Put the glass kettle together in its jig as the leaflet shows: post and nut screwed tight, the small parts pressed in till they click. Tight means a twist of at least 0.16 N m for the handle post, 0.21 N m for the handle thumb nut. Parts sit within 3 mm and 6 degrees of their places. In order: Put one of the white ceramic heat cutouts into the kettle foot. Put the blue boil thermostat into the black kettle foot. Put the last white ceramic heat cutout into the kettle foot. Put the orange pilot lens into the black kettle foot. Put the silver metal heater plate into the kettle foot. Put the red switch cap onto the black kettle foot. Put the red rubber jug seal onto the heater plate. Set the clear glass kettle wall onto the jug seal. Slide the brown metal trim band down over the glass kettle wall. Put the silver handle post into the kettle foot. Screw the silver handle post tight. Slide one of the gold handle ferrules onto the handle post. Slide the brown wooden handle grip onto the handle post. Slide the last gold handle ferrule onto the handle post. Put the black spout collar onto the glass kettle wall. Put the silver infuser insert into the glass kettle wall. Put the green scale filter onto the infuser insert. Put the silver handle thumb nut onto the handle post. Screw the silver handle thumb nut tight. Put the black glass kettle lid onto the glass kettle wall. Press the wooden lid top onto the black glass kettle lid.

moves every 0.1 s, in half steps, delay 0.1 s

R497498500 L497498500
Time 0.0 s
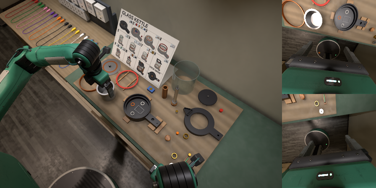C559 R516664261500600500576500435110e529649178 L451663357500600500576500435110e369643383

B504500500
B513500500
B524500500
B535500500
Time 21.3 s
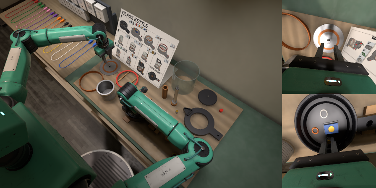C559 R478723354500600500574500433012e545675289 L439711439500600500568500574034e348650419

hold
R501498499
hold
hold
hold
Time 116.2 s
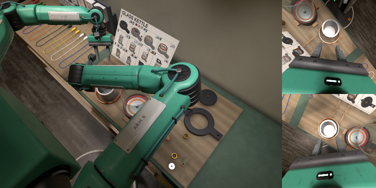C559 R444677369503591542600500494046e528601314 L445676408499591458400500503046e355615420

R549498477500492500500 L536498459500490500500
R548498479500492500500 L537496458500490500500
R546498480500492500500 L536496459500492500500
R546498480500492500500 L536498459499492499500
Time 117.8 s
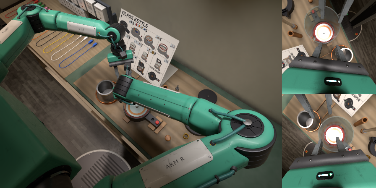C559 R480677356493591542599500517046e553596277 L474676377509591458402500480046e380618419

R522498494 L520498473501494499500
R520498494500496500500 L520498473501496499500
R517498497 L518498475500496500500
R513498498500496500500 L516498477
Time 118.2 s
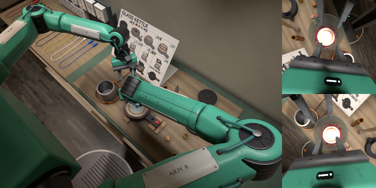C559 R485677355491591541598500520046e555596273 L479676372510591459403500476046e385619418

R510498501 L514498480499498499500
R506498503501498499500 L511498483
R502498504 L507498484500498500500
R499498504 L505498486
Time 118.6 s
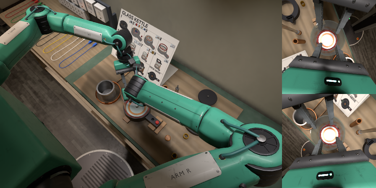C559 R487677356491590542598500522046e555596272 L482676368511590459403500475046e388619418

R497498506 L504498487
R495498509 L503498489
R495500509 L501498490
R496500507 L501498490
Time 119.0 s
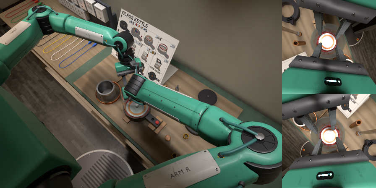C559 R487677358491590542598500522046e555596274 L483676365511591459403500474046e389619417

hold
R497498500
hold
hold
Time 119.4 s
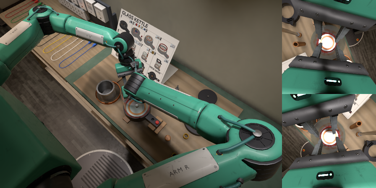C559 R487677358491590542598500522046e555596274 L484676365511591459403500474046e390619417

R500498492 L496498504
R501496482 L495498511
R503496470 L492496523
R506496459 L488494533
R508496447 L484494543501502499500
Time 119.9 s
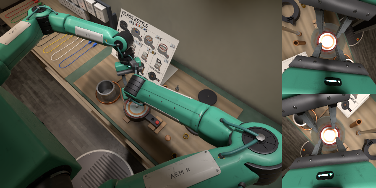C559 R487676354491590542598500522046e556596269 L483676368511590459403500474046e387619418

R510496440 L483496544501504499503
R510496437 L478498540504512498500
R511496442499500501500 L474502533506518497496
R509498450502504507500e510502443 L471506528508526497500
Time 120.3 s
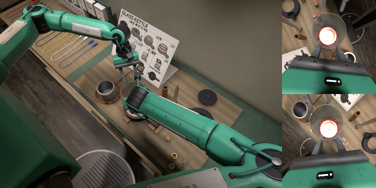C559 R490676342491590542598500522046e559596257 L479675377510591460402502480049e382618419

R503498462505508513500 L470510523510530495495
R498500476508512518500 L468510519510534495500
R494504486509514522503 L468510516510534495500
R494502495511516524500 L468508519510534495500
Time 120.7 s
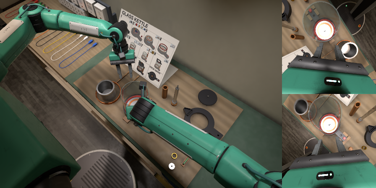C559 R491676335484587546598510515046e561600244 L472678382504593464400506504041e379618419

R493500496511518527494 L469508521511534494496
R490500496512518528500 L468508519511536494500
R490502496514518529500 L468508519510534495500
R490502496515518528500 L468510519510534495500
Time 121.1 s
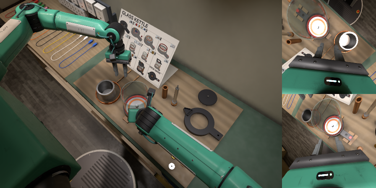C559 R489676334474579556596528504043e561608234 L466680387500596471405509529037e375617420

R493502496513518527500 L468510519510534495497
R493500496512516528500 L469510521510534495507
R494500497512516528503 L468510522511534494500
R494500497512518528500 L468510519511534494500
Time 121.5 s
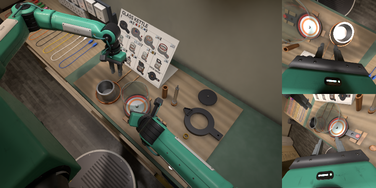C559 R488677334467567567588547496043e559616224 L460682392497598479416509553034e370617420

R494502497512518528494 L469510521510534495496
R496500496513518527500 L469508521510532495500
R496500496513518527500 L471508519510532495500
R494500495512518528500e476558455 L471506519510534495500
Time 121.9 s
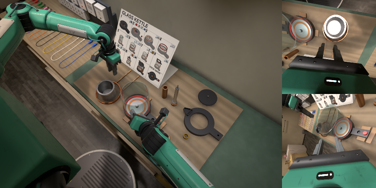C559 R487677334465554577576565490039e556626214 L454685396496599487432507573030e364616420

R496500496512518528500e469566454 L472508521511536494496e475492501
R497498497513518527500e463570452 L471508522511534494500
R497498497513518527503e456570453 L471508519510534495500
R496500496512518525500e452570455 L471510519510532495500
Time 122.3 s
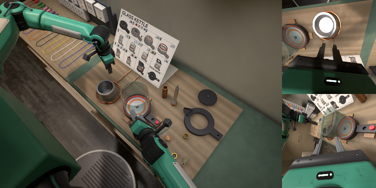C559 R487677333466539585560579487041e548640204 L448686401498600495453503588026e358615420

R496500496512516525494e446572455 L472510518508530494497
R497500494512516525500e436578454 L474510516507528496500
R497500494512518528500e424584453 L475510515508528497500
R497502494512518528500e417580457 L481516512506522497500
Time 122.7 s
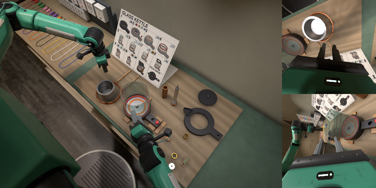C559 R486677332470526592542590488036e535656194 L442689405501600502474499596023e351614420

R498502496512518528500 L485524508504514498500
R498502496513520527500 L489530503
R500502494513520527503 L493534499501502499500
R500502494511518527500 L494532497
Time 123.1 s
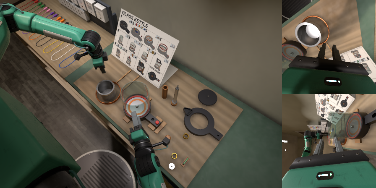C559 R486677332479512597521598493036e516670186 L440695406502600504483496598023e349617419

R500500494512516525495e408552481 L494528497
R500504497510514521500 L496520499
R499506501508512515500 L496512499
R499506507505508510500 L497504500
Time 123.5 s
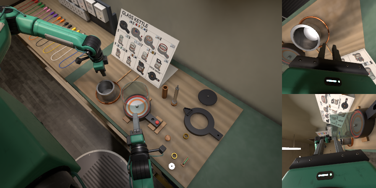C559 R487678331489502599503600499034e499679183 L439700406503600504483496598023e349619419

R499508510
R499508507
R499504504
L500498497
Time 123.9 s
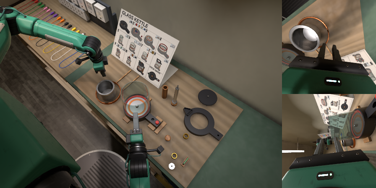C559 R487680333492500600500600500034e497682185 L439701406503600504483496598023e349619419

hold
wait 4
L499500499
hold
hold
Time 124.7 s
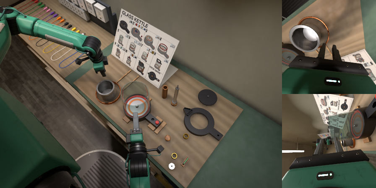C559 R487680333491500600500600500034e497682185 L439701406503600504483496598023e349619419

hold
L499498499500500500503
L499502499
L499506499500500500495
L499510499
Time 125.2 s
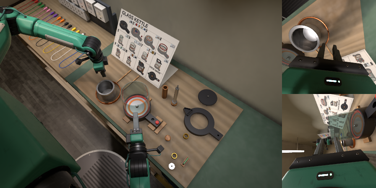C559 R487680333491500600500600500034e497682185 L439702406503600504483496598026e349620419

L500510500
L499510499
L499510499
L499510499
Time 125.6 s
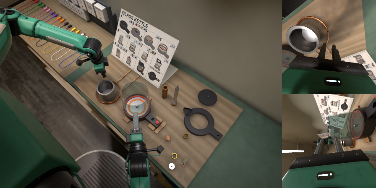C559 R487680333491500600500600500034e497682185 L438704406503600504483497598021e350621419

L499510499
L497510497500500500503
L497510497
L499510499500500500495
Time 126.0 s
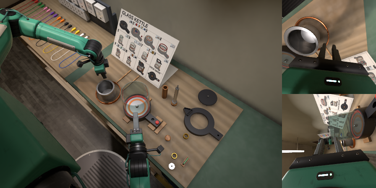C559 R487680333491500600500600500034e497682185 L438707406503600504483497598024e350622418

L499510499
L499510499
L499510499
L499510499
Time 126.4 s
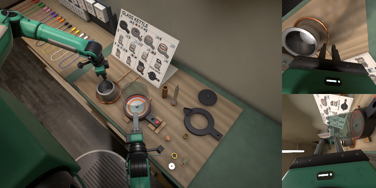C559 R487680333491500600500600500034e497682185 L438709406503600504483497598019e350623418

L499510499
L499508499
L499508499
L499510499
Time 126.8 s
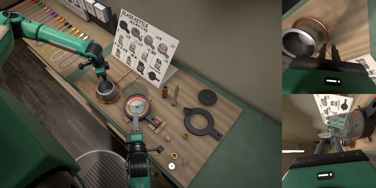C559 R487680333491500600500600500034e497682185 L438711406503600504483497598019e351624418

L500510497
L500508497
L500508497
L499510499
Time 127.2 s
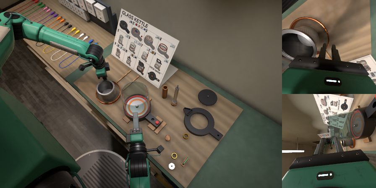C559 R487680333491500600500600500034e497682185 L438714406503600504483497598019e351625418

L499510499
L499510499
L501510499
L500510500e510500501
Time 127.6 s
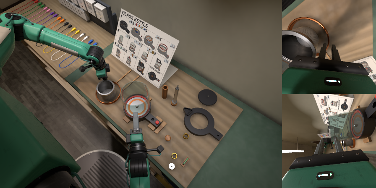C559 R487680333491500600500600500034e497682185 L438716406503600504483497598019e352627418

L500510500
L500508500
L497510497
L497510497
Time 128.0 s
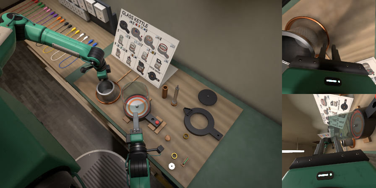C559 R487680333491500600500600500034e497682185 L438719406503600504483497598019e353627418

L499510499
L500510497
L500510497
L499508499
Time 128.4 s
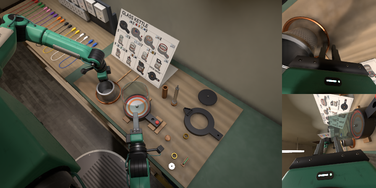C559 R487680333491500600500600500034e497682185 L438721406503600504483497598019e353628418

L499504499
hold
hold
L499498499500500500481
